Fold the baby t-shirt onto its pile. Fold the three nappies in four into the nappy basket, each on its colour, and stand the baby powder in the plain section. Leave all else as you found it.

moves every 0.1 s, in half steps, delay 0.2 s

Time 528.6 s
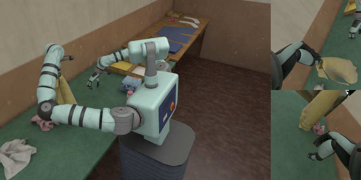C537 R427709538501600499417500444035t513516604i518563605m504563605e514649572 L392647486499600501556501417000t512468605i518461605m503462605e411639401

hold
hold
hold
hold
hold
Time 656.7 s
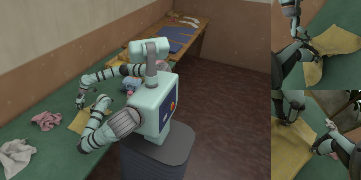C537 R406734509501600500453501412000t516532605i518542605m503539605e485673545 L434734494500600500587500451000t516458604i519447605m503463604e438710412

R498454499 L500452500e501494520
R500454500 L500452500
R501454498 L500452500
R501454498 L500452500
R500452500 L501452498
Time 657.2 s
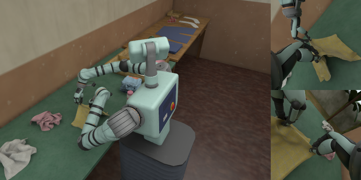C537 R405722509501600500453501412000t516532605i518542605m503539605e484667548 L433722494500600500587500451000t516458604i519447605m504463604e438709416

R500452500e496470502 L501452498e494484523
R501452498 L500452500e478470519
R500452500 L499452502e470462516
R500452500 L500450500e461454515
R501452498 L501450498e448438508
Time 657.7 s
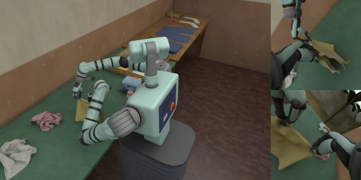C537 R405709509501600500452500412000t516532605i518542605m503539605e484659549 L432709495500600500587500451000t516458604i519447605m504463604e438706423

R501454498 L501454498e443426502
R499460497 L501460498e458436501
R501472498 L501470498500500500500e476458500
R501484498
hold
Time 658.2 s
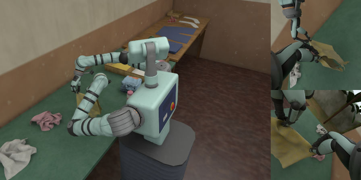C537 R405698509501600500453501412000t516532605i518542605m503539605e484652549 L432698495499600500587501451000t516458604i519447605m504463604e425689424

R503496499 L501496498
hold
hold
L504496498
hold
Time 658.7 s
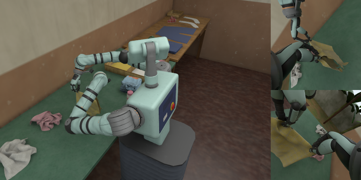C537 R404696510501600500453501412000t516532605i518542605m503539605e484652549 L431696495499600500587501451000t516458604i519447605m504463604e424687424

hold
hold
hold
hold
hold
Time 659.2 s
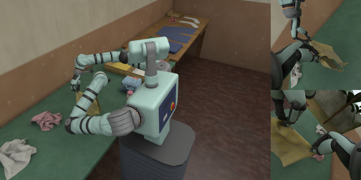C537 R405696510501600500453501412000t516532605i518542605m503539605e484652549 L431696495499600500587501451000t516458604i519447605m504463604e423686424

hold
hold
R503494502500508500500 L501494496500506500500
R504492505501514503500 L497492493501512503500e510524492
R504492508501518503500 L494492491501518503500e509526487
R504490512501524503500 L491488489501522503500e506522480
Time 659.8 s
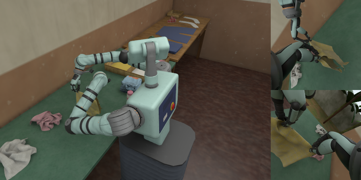C537 R405696510501600500450501413000t516532605i518542605m503539605e484651550 L431696495499600500586500450000t516458604i519447605m504463604e424688424

R505488513501526503500 L489488488502524504500e501516477
R507488512501526503500 L486490488501526506500e495508472
R507490512501526503500 L487490491501526503500e490500472
R505488513502524504500 L486486493501526503500e494502477
R505488511502524504500 L486488493502526504500e501510481
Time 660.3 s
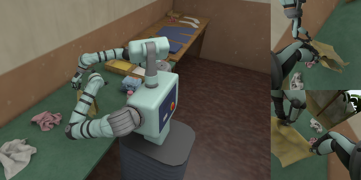C537 R405694513498600501433500426000t516532605i518542605m503539605e489647555 L428694493496600501574504433000t517458604i519446605m504464604e424691418

R506488509499526504500 L485488494502526504500e504512483
R506488509499526504500 L485488494501524503500e503510488
R506490509501526503500 L486488495501524503500
R506490509502526504500 L485488494501526506500
R508488510501524506500 L483488496500526507500
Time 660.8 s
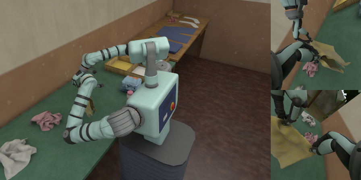C537 R406692517495600502417497444000t517532605i518542605m503539605e494641559 L423691491494600503555506417000t517458604i518446605m504465603e424693413

R508488510499524504500 L483490496499526504500
R509488508499526504500 L481488496499526504500
R509488508501526506500 L481488496499524504500
R508488506501526506500 L481490499499524504500
R508488506499526504500 L480488501500526507500m500501500
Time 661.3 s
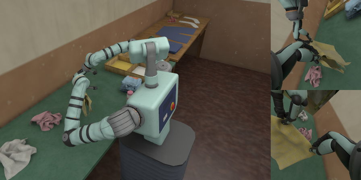C537 R407689520492600504406493466000t517532605i518542605m503539604e497635560 L418689491490599505533508406000t517457604i518446605m504469601e423693410

R508488506499526504500m501491495 L480488501500526507500e501500506
R507488505499524504500 L480488501499524504500e502500508
R508490503499524504500 L482490502499524504500
R508490503500526507500 L481490504498526506500
R506488502500526507500 L481490504500526507500
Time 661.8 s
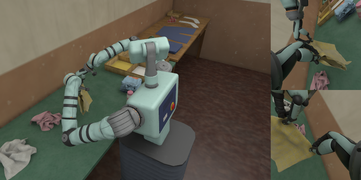C537 R409687522488599506401489490000t518532605i518542605m504538604e499631560 L412687491487599507509508401000t517457604i518446605m504470600e423693410

R507490500498524506500 L483490503499524509500
R507490500498524506500 L482490505497524508500
R509490501497526508500 L481490506497524508500
R509490501497526508500 L481490506497524508500
R508490498498524506500 L481490506498524506500
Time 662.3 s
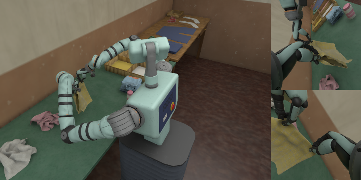C537 R410685523484598508402483514000t518532605i518542605m504538604e499629559 L407685493483598509484506401000t517457604i518446605m504470600e421690412

R508490498498524506500 L483486508500524507500e499486523
R508492498498526506500 L481490506499524509500t500476486
R507492497498524506500 L481490506497524508500
R504492498498518506500 L485492507498518506500
R506494499499514504500 L491494503499512504500
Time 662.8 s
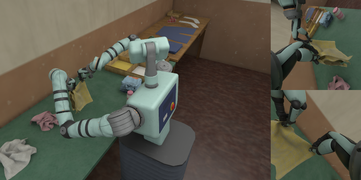C537 R412683523479597510410477537000t518533605i518542605m504538604e497627557 L401683495479597512461502408000t515454603i518446605m504471600e420685417

L496496499
L501496498500502500500
L503496499
R501498498
hold
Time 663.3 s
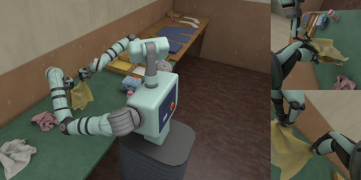C537 R412682523477597511415475547000t518533605i518542605m504538604e496626556 L398682496477597513452500412000t515454602i518446605m504471600e420682419

hold
hold
B500496500
B501490500
B501484500
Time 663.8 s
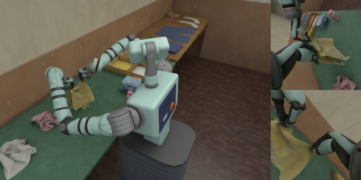C537 R412683523478597511415475546000t518533605i518542605m504538604e496626556 L398682496477597513452500412000t515454602i519446605m504470600e419682419

B501477500
B502471500
B502466500
B502461500
B502455500
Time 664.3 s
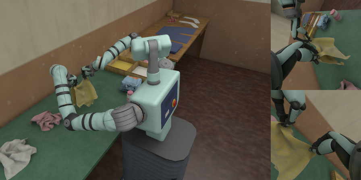C537 R416682532478597511415475546000t518533605i518542605m504538604e500626565 L402682505477597513452501412000t515454602i519446605m504470600e424682428

B503450500
B503446500
B503442500
B504438500
B504435500
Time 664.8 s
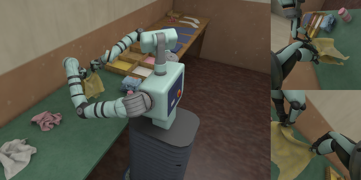C537 R427682555478597511415475546000t518533605i518542605m504538604e511626588 L413682528477597513452501412000t515454602i519446605m504470600e435682451

B504433500
B504430500
B504429500
B504428500
L503496499 B504428500
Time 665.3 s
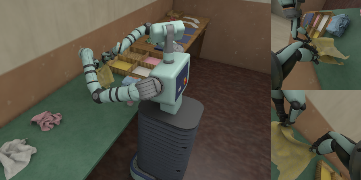C537 R443683587478597511415475546000t518533605i518542605m504538604e527626620 L429682560477597513452500412000t515454602i519446605m504470600e451682484

B504428500
B504428500
B504430500
B504432500
B504434500
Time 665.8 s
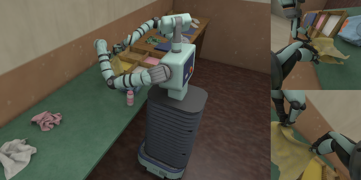C537 R461683624477597511415475546000t518533605i518542605m504538604e544626656 L446682596477597513452500412000t515454602i519446605m504470600e468682519

B504436500
B504440500
B503444500
B503448500
B503453500
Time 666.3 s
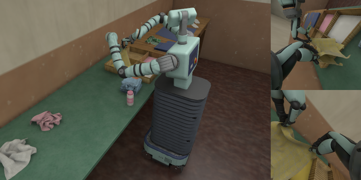C537 R476683656477597511415475546000t518533605i518542605m504538604e559626689 L462682629477597513452500412000t515454602i519446605m504470600e483682552

B502458500
B502463500
B502469500
R501496496 B501475500
B501480500
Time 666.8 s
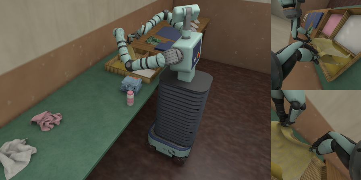C537 R487683679477597511415475546000t518533605i518542605m504538604e570626711 L473682652477597513452500412000t515454602i519446605m504470600e494682574

B501486500
B500493501
hold
hold
hold
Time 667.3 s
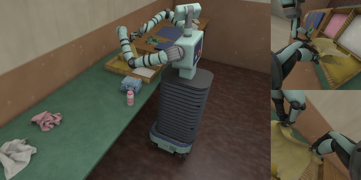C537 R491683688477597511415475546000t518533605i518542605m504538604e574626720 L477682661477597512452500412000t515454602i519446605m504470600e498682583

hold
hold
hold
hold
hold
